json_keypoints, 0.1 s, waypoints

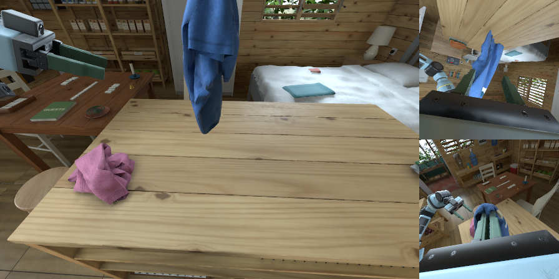R 597 -18 1381, 35 85 -39, 92 -38 0, 5. L 521 240 1192, 39 -82 -43, 90 43 0, 60. Base. Head 3 42. Camera 206 4 1293, 74 4 -67, 5 -100 0
{"right": {"points": [554.9, -120.1, 1428.1, 585.5, -13.1, 1381.4, 608.6, -22.7, 1381.4]}, "left": {"points": [474.4, 338.0, 1242.7, 556.9, 256.9, 1191.6, 484.9, 222.7, 1191.8]}, "base": [0.0, 0.0, 0.000], "head": [0.052, 0.735]}

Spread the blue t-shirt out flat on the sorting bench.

{"right": {"points": [550.6, -122.4, 1438.4, 579.9, -14.3, 1393.2, 604.4, -24.2, 1393.2]}, "left": {"points": [474.0, 337.0, 1243.4, 556.9, 257.0, 1191.4, 485.3, 222.3, 1191.5]}, "base": [0.0, -0.3, 0.000], "head": [0.048, 0.753]}
